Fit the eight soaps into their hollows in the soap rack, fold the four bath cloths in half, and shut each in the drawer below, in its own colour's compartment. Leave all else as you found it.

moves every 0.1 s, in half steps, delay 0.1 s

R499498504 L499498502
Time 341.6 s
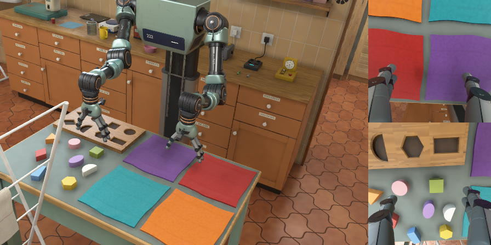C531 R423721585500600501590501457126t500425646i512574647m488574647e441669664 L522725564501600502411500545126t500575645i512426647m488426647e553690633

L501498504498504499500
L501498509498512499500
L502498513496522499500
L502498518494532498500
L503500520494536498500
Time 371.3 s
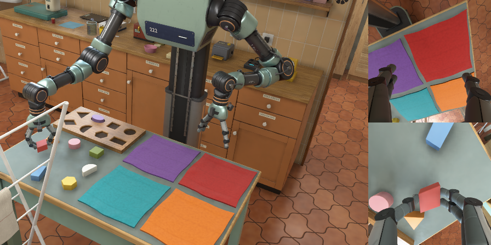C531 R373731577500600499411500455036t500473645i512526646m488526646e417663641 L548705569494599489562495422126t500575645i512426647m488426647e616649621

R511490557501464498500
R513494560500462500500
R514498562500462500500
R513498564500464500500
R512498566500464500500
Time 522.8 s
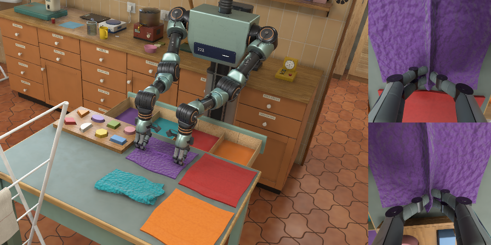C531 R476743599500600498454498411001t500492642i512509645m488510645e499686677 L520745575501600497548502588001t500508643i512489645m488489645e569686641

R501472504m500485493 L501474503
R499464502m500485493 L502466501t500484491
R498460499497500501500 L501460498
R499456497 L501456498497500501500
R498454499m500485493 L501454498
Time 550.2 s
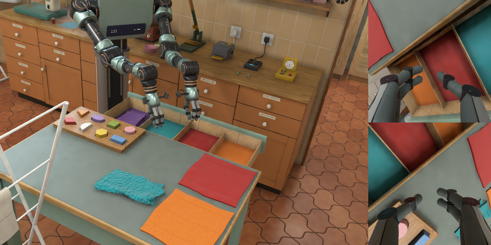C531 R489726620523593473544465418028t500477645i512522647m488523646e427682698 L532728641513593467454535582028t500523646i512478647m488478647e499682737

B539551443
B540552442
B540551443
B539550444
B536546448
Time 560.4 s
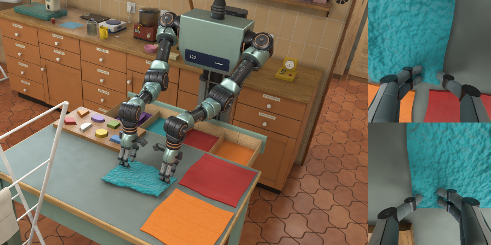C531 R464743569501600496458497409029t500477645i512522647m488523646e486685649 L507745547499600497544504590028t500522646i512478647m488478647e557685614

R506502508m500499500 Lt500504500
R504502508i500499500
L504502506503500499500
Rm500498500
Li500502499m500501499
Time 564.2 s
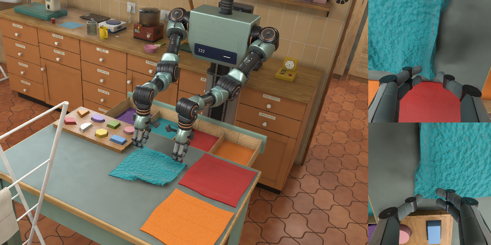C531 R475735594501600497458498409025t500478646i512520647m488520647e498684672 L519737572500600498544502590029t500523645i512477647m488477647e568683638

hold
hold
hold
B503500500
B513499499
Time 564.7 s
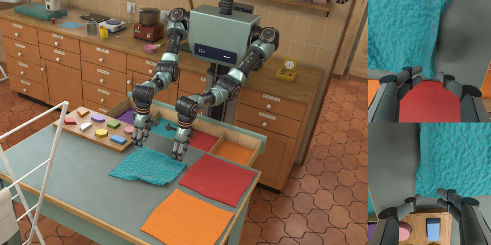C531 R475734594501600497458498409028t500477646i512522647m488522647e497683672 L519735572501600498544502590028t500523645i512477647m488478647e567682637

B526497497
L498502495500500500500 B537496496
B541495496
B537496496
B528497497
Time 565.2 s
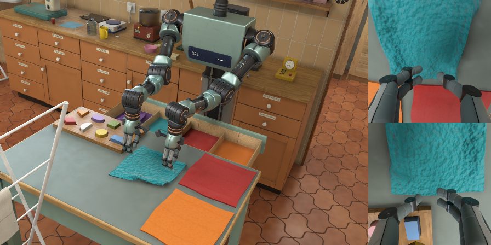C531 R464734580502600498457499410028t500477646i512522647m488522647e489683660 L507736557500600498545502589028t500523645i512477647m488478647e559682625

B513499499
hold
hold
hold
hold
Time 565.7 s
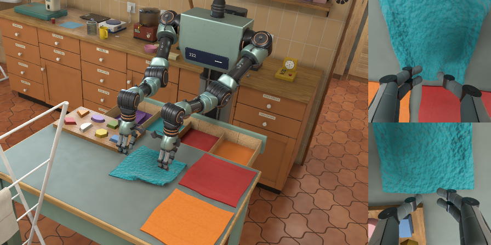C531 R462733577501600497457498410028t500477646i512522647m488522647e485684654 L505734554500600497545502589028t500523645i512477647m488478647e554683620

hold
hold
hold
hold
hold
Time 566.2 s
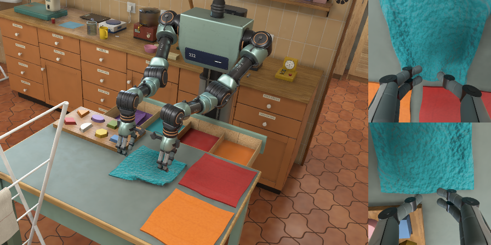C531 R461734577501600497457498410028t500477646i512522647m488522647e485683654 L505735554500600497545502589028t500523645i512477647m488478647e554682619

R503502503t500498500i500502500m500502500 L504502501t500503500i500498500m500497500
R504506501t500493500i500507500m500507500 L504506499t500507500i500494500m500493500
R508510501 L508510501i500494500
R512512502 L512512502
R514516503499500502500 L514516503
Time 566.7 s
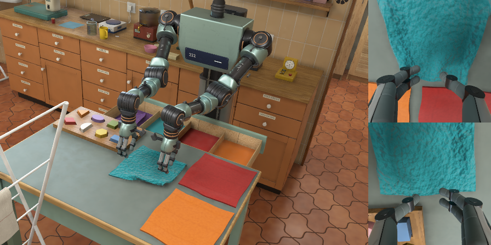C531 R462735577501600497457498410038t500472646i512527647m488527647e485684654 L505736553500600498545502589038t500528645i512473647m488473647e555683619

R516518502 L512518502
R515520501 L512518502498500499500
R512520502 L512520502
R506518502499500502500 L508518503
R501516503 L503516503
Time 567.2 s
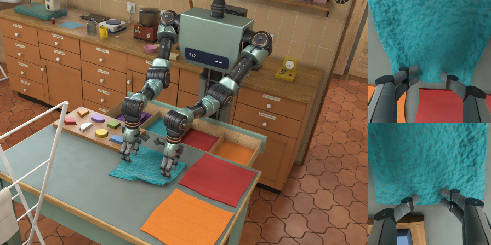C531 R466741576500600497457498410042t500470646i512529647m488529647e488685655 L509742553501600497545503589042t500530645i512471647m488471647e557686620

R501512503 L501512503
R499508502 L501508503
hold
hold
hold
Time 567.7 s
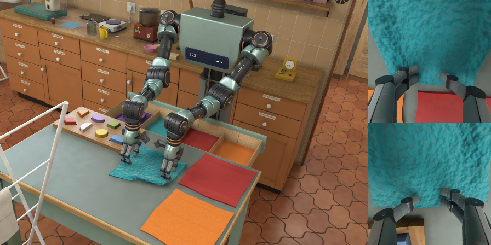C531 R466743576500600497457497410042t500470645i512529647m488529647e487684655 L509745554501600497545503589042t500530645i512471647m488471647e557686620

Rt500505500i500495500m500495500 Lt500496500i500505500m500505500
hold
Ri500495500m500495500 Li500505500m500505500
Rt500505499i500497499m500497499 Lt500495500i500504500m500505500
Rt500514496i500490497m500490497 Lt500496499i500504499m500504499
Rt500523492i500484495m500484495 Lt500487496i500511497m500511497
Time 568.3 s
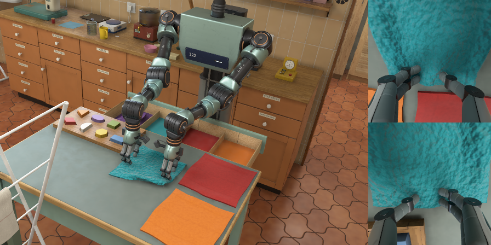C531 R466743576500600497457498410037t500471646i512525647m488525647e487684654 L509745554500600497545503589035t500527645i512475647m488474647e557686620

Rt500525491i500483495m500483495 Lt500478492i500518494m500517494
Rt500519493i500487496m500486496 Lt500478491i500518494m500518494
Rt500507499i500492499m500492499 Lt500487496i500513497m500512497
R502498505t500501502i500497501m500497501 Lt500498501i500504500m500504500
Rt500500502i500498501m500498501 Lt500500502i500502501m500501501
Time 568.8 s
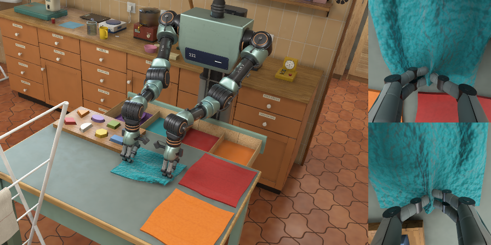C531 R465744576500600497457497410002t500492640i512511643m488511643e487685655 L509745553501600497545503589001t500508639i512490642m488490642e557686620

Rt500499502 Lt500501502i500501501m500500501
Rt500498502i500499501m500499501 Lt500500501i500503500m500502500
Rt500497502i500500501m500500501
Rt500497502 Lt500501501i500501500m500501501
Ri500501501m500501501 Lt500503502i500500501m500500501
Rt500497502 Lt500504502i500499501m500499501
Lt500504502m500498501
Ri500501501 Lt500503502
Lt500503502i500498501m500498501
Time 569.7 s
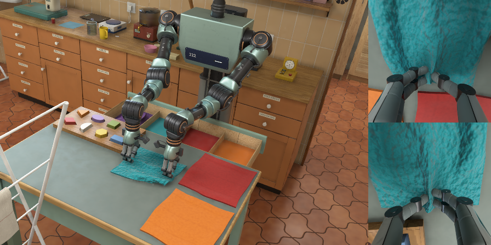C531 R465744576500600497457497410005t500489644i512511645m488511645e488685655 L509745553501600497545503589006t500512644i512489645m488489645e557686620

Rt500501500i500498500m500498500 Lt500498500i500502500m500502500
Rt500508496i500492497m500492497 Lt500490496i500508497m500508497
Rt500516492i500486494m500486494 Lt500482491i500514494m500514494
Rt500518490i500484493m500484493 Lt500482491i500515494m500515494
Rt500517491
Lt500483491
Ri500486494m500486494 Li500515493
Lm500513494
hold
R502498505 L501498503
R502494505 L501492503
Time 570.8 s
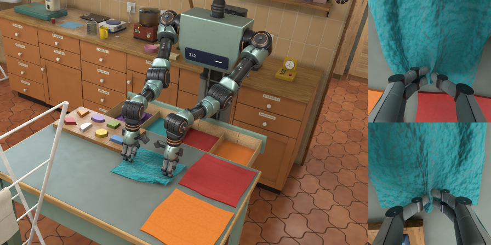C531 R465744576500600497457497410001t500491643i512509645m488509645e488685655 L509745553500600497545503589000t500509643i512491645m488492645e557686620

R502486505 L501486503
R501476504 L501478503
R499468502 L501470503
R499462502 L501464503
R498458499 L499458502
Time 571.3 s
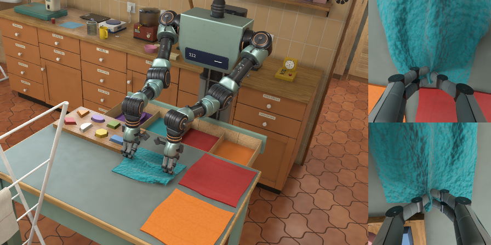C531 R465739576500600497457497410001t500491643i512508645m488509645e488685655 L509740554501600497545503589000t500509643i512491645m488493645e557686620

R498456499i500486494 L498454499
R499454497 L498454499498500499500
R499454496497500501500m500485494 L499454497497500501500
R499454496 L501454496
R501454498 L503454497
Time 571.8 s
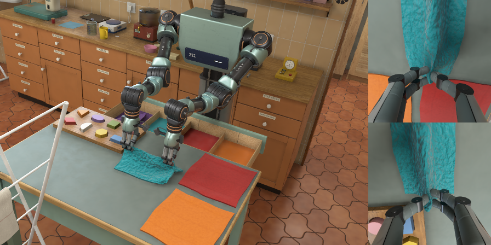C531 R465727575499600496457496410000t500491643i512508645m488509645e488683653 L508728553500600495545504589000t500509643i512491645m488493645e556684620

R501452498497500501500t500517491 L501454498498500499500
R498454499 L499454497
R498456499m500485493 L499454497497500501500
R498456499499500502500 L499456497
R500462500 L499462497
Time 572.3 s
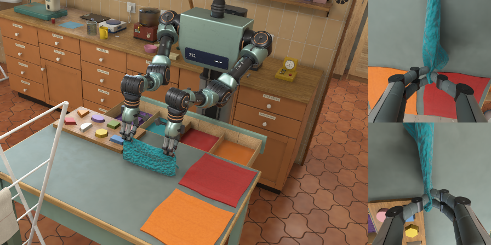C531 R464715574499600495457495410000t500491643i512508645m488509645e488679651 L508716551499600494545506589000t500509643i512491645m488493645e554681618

R500468500 L498466499
R500474500 L500474500499500502500
R500482500498500499500 L500480500
R502488501 L501488503
R501492503 L501494503498500499500
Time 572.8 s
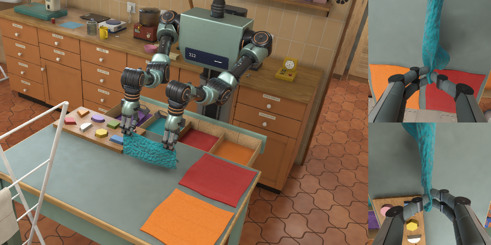C531 R464708573498600494457494410000t500491643i512508645m488509645e487676649 L507709550499600493545506589000t500509643i512491645m488493645e553677616

hold
hold
hold
hold
hold
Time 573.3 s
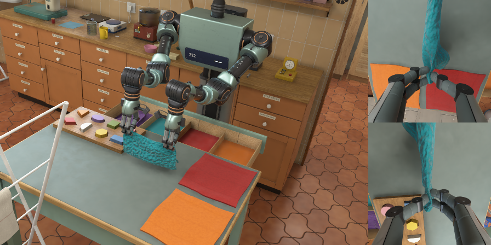C531 R464708573498600494457494410000t500491643i512508645m488509645e487676649 L507709550499600493545507589000t500509643i512491645m488493645e553677616

hold
hold
hold
hold
hold
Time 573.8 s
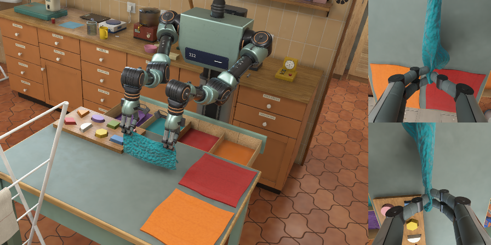C531 R464708573498600494457494410000t500491643i512508645m488509645e487676649 L507709550499600493545507589000t500509643i512491645m488493645e553677616

hold
hold
hold
hold
hold
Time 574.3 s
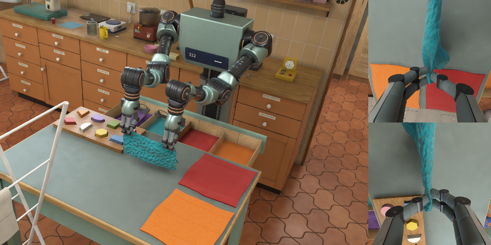C531 R464708573498600494457494410000t500491643i512508645m488509645e487676649 L507709550499600493545507589000t500509643i512491645m488493645e553677616

hold
hold
hold
B499503497
B495511489
B489524479
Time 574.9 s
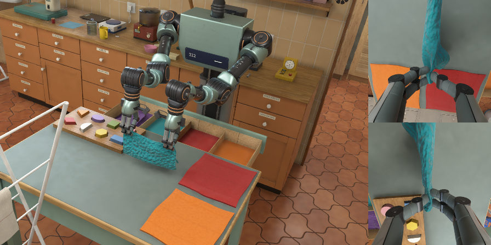C531 R464708574498600494457494410000t500491643i512508645m488509645e487676649 L507709550499600493545507589000t500509643i512491645m488493645e553677616

R508496503499500502500 B484536468
B480545459
R510494501 B477552453
L502498501 B476556450
B476555450
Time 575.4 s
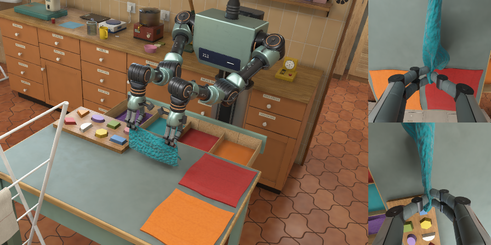C531 R470708585497600494445493416000t500491643i512508645m488509645e503676657 L509709557498600493556507582000t500509643i512491645m488493645e564678616

Rt500517491 B478552453
B480547457
B483540464
B487529473
B493516484
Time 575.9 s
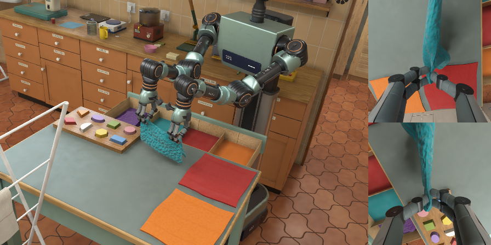C531 R480708598496600495432493427000t500491643i512508645m488509645e524676664 L514709564497600493570507571000t500509643i512491645m488493644e577677613

B497506493
B498505490
B496510477
B493518463
B491524451
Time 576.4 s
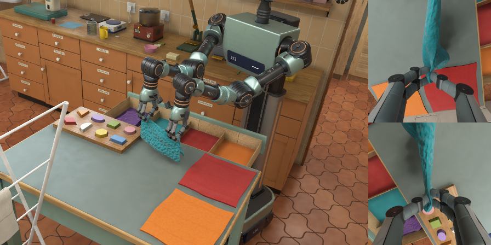C531 R479708603496600495428494430000t500491643i512508645m488509645e528676667 L511710567497600494573507568000t500509643i512491645m488493644e578677613

B489529441
Lt500483491 B488533434
B487536428
Rt500517491 B488536427
B488535427
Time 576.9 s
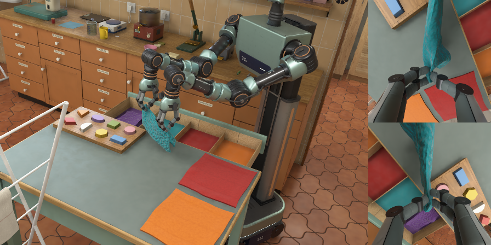C531 R477708629495600496414493449000t500491643i512508645m488509645e538676679 L499709586495600495587507549000t500509643i512491645m488493644e575677615

Lt500483491 B489532432
B489530438
B491525448
Ri500486493 B493520458
B495513472
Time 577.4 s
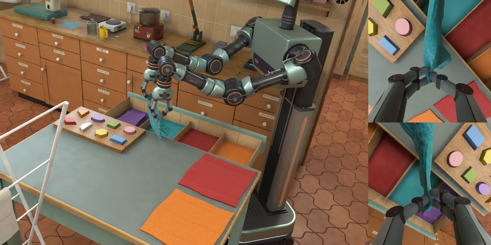C531 R480708655494600497404493472000t500492643i512508645m488509645e552676689 L491709608494600496596507526000t500508643i512491645m488493644e571677617

B497507485
B500504492
B502507486
B503514473
B505521459
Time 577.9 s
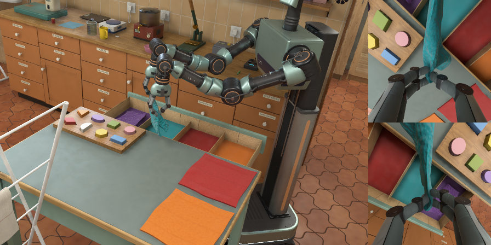C531 R481708663494600498402493479000t500492643i512508645m488509645e555676691 L489709615494600496598507519000t500508643i512491645m488494644e569677618

B507527448
B508532438
Ri500486494 B509535430
B510536428
B510536427
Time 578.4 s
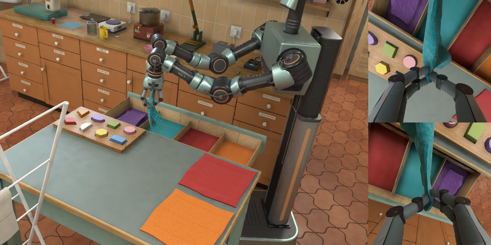C531 R481708681493600499400493500000t500492643i512508645m488508645e559676693 L479709633493600498600507498000t500508643i512492645m488494644e558677620

Rt500517491 B509535429
B509533432
B508529441
B506524452
B504519463
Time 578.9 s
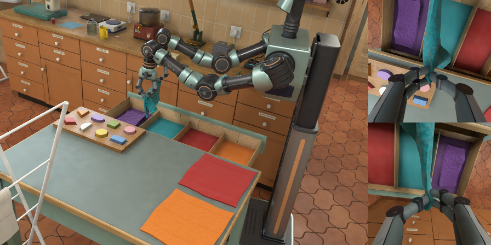C531 R486708704493600501404493525000t500492643i512507645m488508645e565676696 L472709658493600500596507472000t500508643i512492645m488494644e545677625

B503512476
hold
hold
hold
hold
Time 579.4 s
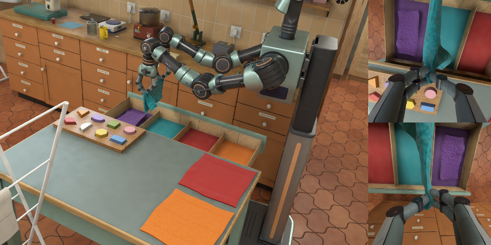C531 R489708710493600501406493533000t500492643i512507645m488508645e567676696 L471709665493600500593507465000t500508643i512492645m488494644e542677627

hold
hold
R503498499
hold
hold
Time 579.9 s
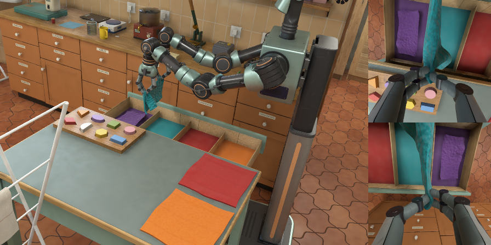C531 R489708710493600501406493533000t500492643i512507645m488508645e567676696 L471709665493600500593507465000t500508643i512492645m488494644e542677627

hold
hold
hold
hold
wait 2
R507502498500504500500 L507504498500504500500
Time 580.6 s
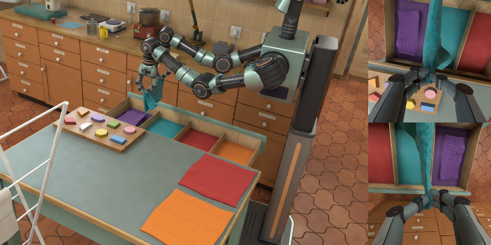C531 R489708711493600501406493533000t500492643i512507645m488508645e567676696 L471709665493600500593507465000t500508643i512492645m488494644e542677627

R510510495500508500500 L510510497502508501500
R513516492500512500500 L513516494503512499500
R518520492500514500500 L513520492503514499500
R520526490495512502500 L517528489505512498500
R524534492490506505500 L519534488508506496500i500515493
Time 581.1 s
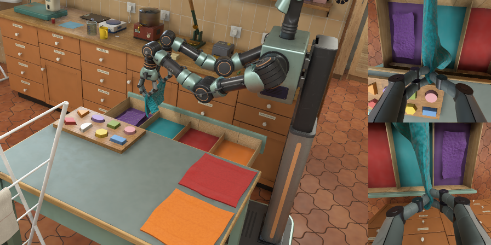C531 R491711709494600502409493540000t500492643i512507645m488508645e569680694 L473713665493600502590507458000t500508643i512492645m488494644e544681626

R526536492487502506500 L520536486508502496500
R527536489487502508500 L521536488510502495500
R530530487484500509500 L524528487513500494500
R534524487482500508500 L525522483513500492500
R537518486478500509500 L528518482513500492500
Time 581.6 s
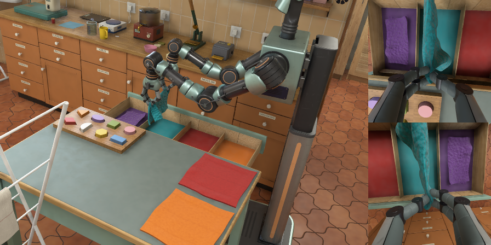C531 R499722706486598488410493544000t500492643i512507645m488508645e578691693 L479723661498599513589507456000t500508643i512492645m488494644e548690621

R538512484477500511500 L531512484513500492500
R540510484477500511500 L532508482518500492500
R541510481477500511500 L533510478520500490500
R541510481480500510500 L533510480521500488500
R543510481481500510500i500486493 L532510482521500488500
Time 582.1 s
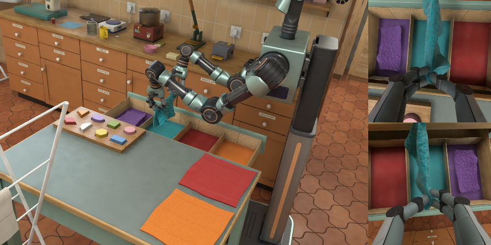C531 R509726701477592468411493546000t500492643i512507645m488508645e590703694 L487727657506596528590507457000t500508643i512492645m488494644e553699612

R543510481485500507500 L532510482518500492500m500512495
R539510480488500504500 L532510482513500494500
R531516486493498502500 L526516486503502497500
R522522491 L520524492494502500500t500483491
R515530495499498497500 L514530497485502505500
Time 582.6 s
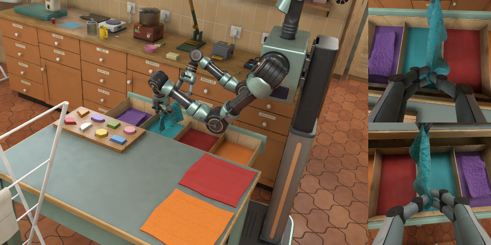C531 R518729697472587459412493546000t500492643i512507645m488508645e602710693 L494730653512591539590506457000t500508643i512492645m488494644e558706603

R510534497 L509532499478502507500
R507538498498498495500 L506534500482502504500
R504540499 L504540499490502499500
R500540500502498494500 L503542499495502496500
R500540500505496491500 L500540500495502496500
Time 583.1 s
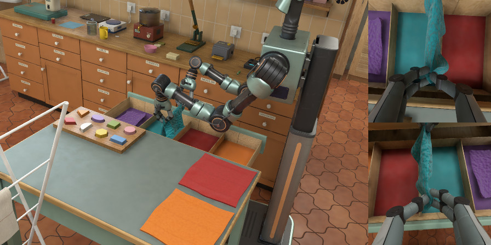C531 R520739696475587457411497545000t500492643i512507645m488508645e605712693 L496741652510596526589502455000t500508643i512492645m488494644e562707608

R496542501506496489500 L497542501492502497500
R493544502504496489500 L496544505491502497500i500515493
R488540504505498491500 L490540509490500499500
R480536508508500494500 L481536510490500503500
R478534509511500493500 L479534512490500505500
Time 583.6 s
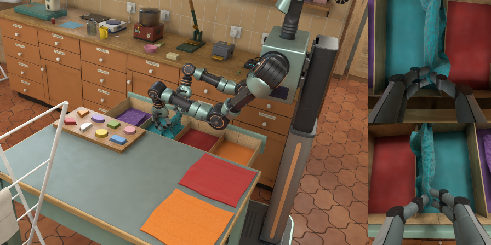C531 R517752697486591461409504542000t500492643i512507645m488508645e601710694 L494754654514598517589496454000t500508643i512492645m488494644e560705610

R478532509511500493500 L479532512490500505500
R475532510512500496500 L478532513489500507500
R475530510513502500500 L476532515490500511500i500515493
R474528512514502503500 L476530515493500514500
R474528514516502504500 L476528515495500515500
